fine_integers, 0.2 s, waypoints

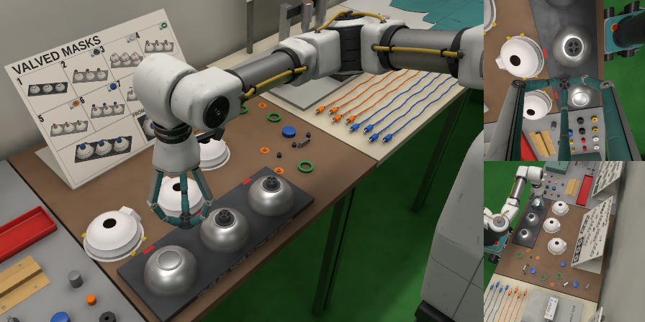R 467 91 94, 0 -1 -100, -75 66 0, 20, tips 0 -16 199, 15 9 199, -13 8 199. Base. Camera 11 396 719, 53 -53 -67, -71 -71 0
46739,9125,9417,13016,-28584,90,1991,0,-1648,19863,1484,859,19921,-1321,800,19916,0,0,0

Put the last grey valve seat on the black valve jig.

44137,14859,9628,13387,-28406,74,515,0,-660,19521,55,9,19366,91,13,19368,0,-12,-1
